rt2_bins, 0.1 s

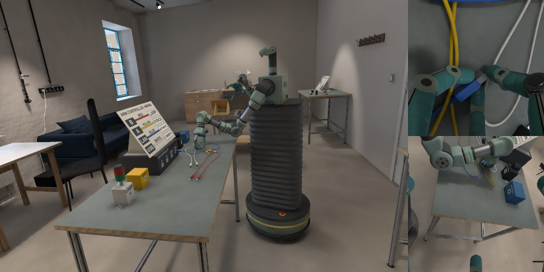R 379 -84 340, 3 87 -49, 100 -3 1, 142, tips 0 -82 147, 71 41 147, -71 41 147. L 470 483 16, -1 47 -88, -1 88 47, 15, tips 0 22 147, 12 -4 145, -12 -4 145. Base. Camera -360 1867 546, 47 -84 -27, -88 -46 -9

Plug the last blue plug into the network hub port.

0 128 128 128 128 128 128 0 128 128 128 128 128 128 128 128 128 128 129 132 128 128 128 255 128 128 128 128 128 128 128 128 128 128 128 128
